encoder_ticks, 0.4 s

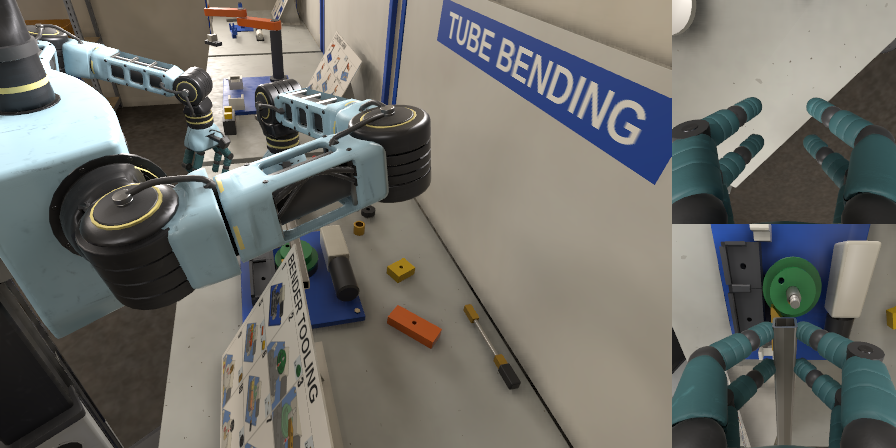R joints 97 20 -99 105 -84 84 -66, 395 -14 197, -2 -3 -100, 86 -51 0, 13, tips 19 -14 130, 19 16 130, -19 15 131, -19 -14 130. L joints 98 75 -110 125 -96 79 -122, 382 285 149, 0 0 -100, -99 -14 0, 36, tips 19 26 131, 19 -26 131, -19 -26 131, -19 26 131. Torso joints 741. Base. Camera 0 -564 685, 55 57 -62, 73 -69 2
3156,2276,918,3240,1092,3001,1298,13,19,-14,130,19,16,130,-19,15,131,-19,-14,130,3164,2904,793,3475,956,2941,664,36,19,26,131,19,-26,131,-19,-26,131,-19,26,131,741,0,0,2048

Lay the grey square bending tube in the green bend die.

3060,2073,867,3025,1032,2935,1302,0,19,6,121,19,-16,112,-19,-18,111,-19,17,112,3163,2903,793,3475,955,2940,665,36,19,26,131,19,-25,131,-19,-26,131,-19,25,131,742,0,0,2048
